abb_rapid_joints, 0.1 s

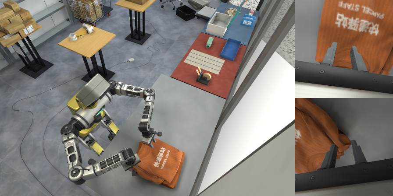R joints 96 38 -89 94 -89 91 83, 490 -164 160, 9 0 -100, -46 -89 -4, 35. L joints 92 19 -84 89 -107 92 73, 522 46 165, 32 3 -95, 8 -100 0, 33. Torso joints 344. Base. Camera 745 -428 1391, -30 52 -80, 86 51 1
T_ROB_R: MoveAbsJ [96.3,38.3,-89.3,94.0,-88.8,91.4,83.1], vmax, fine, tool0;
T_ROB_R: g_MoveTo 35.1;
T_ROB_L: MoveAbsJ [91.5,19.2,-83.8,89.0,-106.9,91.5,73.4], vmax, fine, tool0;
T_ROB_L: g_MoveTo 33.2;
Set_torso [344.5];
Set_base [0.0,0.0,0.0];

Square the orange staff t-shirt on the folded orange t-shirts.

T_ROB_R: MoveAbsJ [96.4,37.6,-88.9,94.3,-88.7,91.7,76.1], vmax, fine, tool0;
T_ROB_L: MoveAbsJ [91.3,21.2,-82.8,91.2,-104.0,93.4,73.5], vmax, fine, tool0;
Set_base [-0.1,0.0,0.0];
